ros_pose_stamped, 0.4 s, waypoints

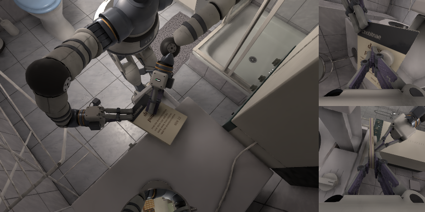R 310 -317 44, 66 75 -8, -12 21 97, 11. L 357 -238 54, 31 -73 -60, -24 55 -80, 0. Camera 539 -371 669, -26 25 -93, 71 70 -1
right_pose: {position: {x: 0.3098, y: -0.3173, z: 0.0438}, orientation: {x: 0.181, y: 0.712, z: 0.603, w: 0.311}}
right_gripper: {position: 0.0114}
left_pose: {position: {x: 0.3573, y: -0.2378, z: 0.0542}, orientation: {x: -0.181, y: 0.877, z: -0.436, w: 0.089}}
left_gripper: {position: 0.0000}

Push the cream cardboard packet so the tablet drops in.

right_pose: {position: {x: 0.3100, y: -0.3177, z: 0.0459}, orientation: {x: 0.182, y: 0.704, z: 0.609, w: 0.315}}
right_gripper: {position: 0.0000}
left_pose: {position: {x: 0.3386, y: -0.1951, z: 0.0410}, orientation: {x: -0.180, y: 0.880, z: -0.431, w: 0.089}}
